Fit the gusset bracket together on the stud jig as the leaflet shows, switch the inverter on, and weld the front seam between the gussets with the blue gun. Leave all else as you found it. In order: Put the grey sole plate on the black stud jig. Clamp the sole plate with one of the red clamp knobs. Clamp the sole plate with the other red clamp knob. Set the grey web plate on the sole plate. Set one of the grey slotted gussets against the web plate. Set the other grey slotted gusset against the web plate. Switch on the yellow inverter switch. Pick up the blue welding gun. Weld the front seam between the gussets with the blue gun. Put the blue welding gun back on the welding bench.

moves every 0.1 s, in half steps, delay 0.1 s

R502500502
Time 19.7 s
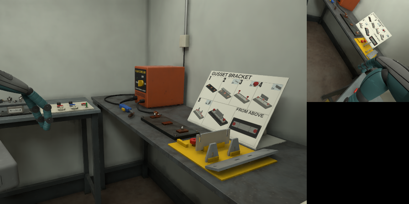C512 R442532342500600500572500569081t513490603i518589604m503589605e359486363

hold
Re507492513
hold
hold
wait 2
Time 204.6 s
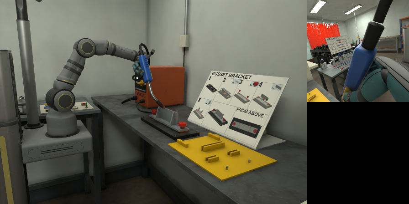C512 R493520511553550432429482432038t513511605i517561605m503561605e420493520

R502500500t504527494i500484495m500493498
R502504500t504523495i500486496m500495498
R502510500t504521496i500487497
R500516500t504519497i499488498m500496499
R500520498t504518497i499489498
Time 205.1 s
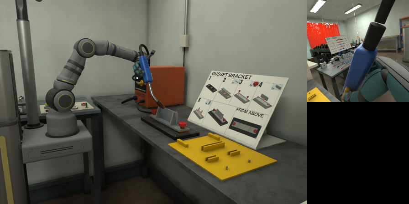C512 R493521511553550432429483432038t513510605i518561605m503562605e420493520

R500524498
R500524498t504517498i500490498
R500522500t503516498
R500516500
R502510500m501496499
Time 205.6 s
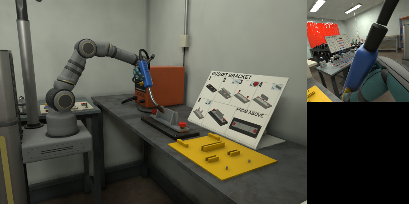C512 R493527511553550432429483432039t512510605i518561605m503562605e421494520

Rt504516498
hold
Rm500496499
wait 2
R501502496
R503504493504498499500
R508510488506498501500
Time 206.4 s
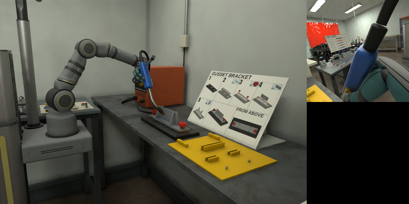C512 R493528510553550432429483432039t512510605i518561605m503562605e421494520

R511512483510498500500
R511512483
R509510486508498500500
hold
hold
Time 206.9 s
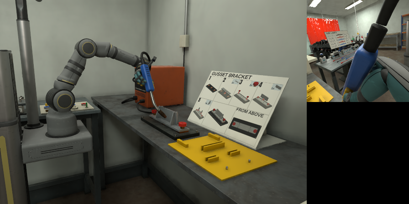C512 R495531508554554435430486430039t512510605i518561605m503562605e422494519

hold
hold
R506498501
R515502501
R529516504
R540530506
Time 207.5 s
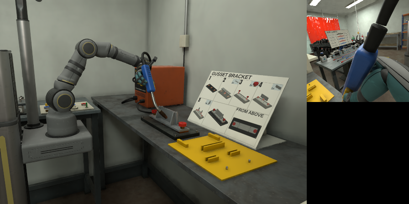C512 R497532508554554436430486430039t512510605i518561605m503562605e423495520

R538532506
R529526504
R515514503
R504506501
hold
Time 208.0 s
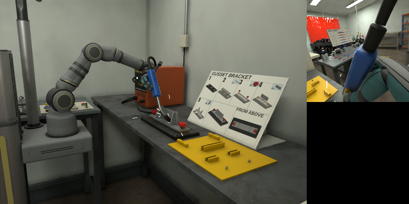C512 R503537509554554435430486430039t512510605i518561605m503562605e428499523

R498498498502498500500
R498496498504498501500
R496496501
R496496501504498501500
hold
